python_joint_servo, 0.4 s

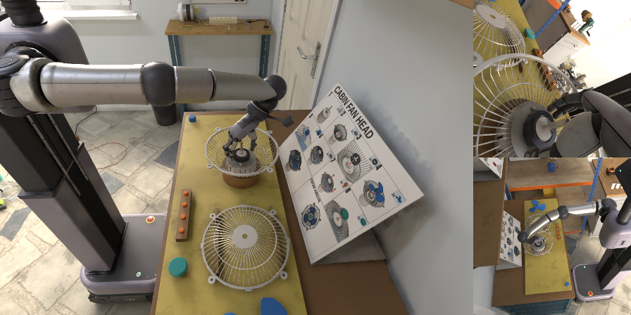R joints 93 4 56 37 121 109 2, 534 -99 113, 0 1 -100, -90 -43 -1, 57, tips 13 4 104, 20 74 105, 5 74 105, -8 34 55. Torso joints 844. Base. Camera 484 -657 630, 4 72 -69, 100 -5 1
arm.servo_j([1.615, 0.072, 0.982, 0.641, 2.112, 1.909, 0.032])
arm.gripper.move(0.057)
arm.move_thumb(0.013, 0.004, 0.104)
arm.move_index(0.020, 0.074, 0.105)
arm.move_middle(0.005, 0.074, 0.105)
arm.move_ring(-0.008, 0.034, 0.055)
torso.move(0.844)
base.move(0.000, 0.000, 0.000)

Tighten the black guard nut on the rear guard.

arm.servo_j([1.699, 0.088, 0.908, 0.869, 1.989, 1.820, -0.217])
arm.gripper.move(0.058)
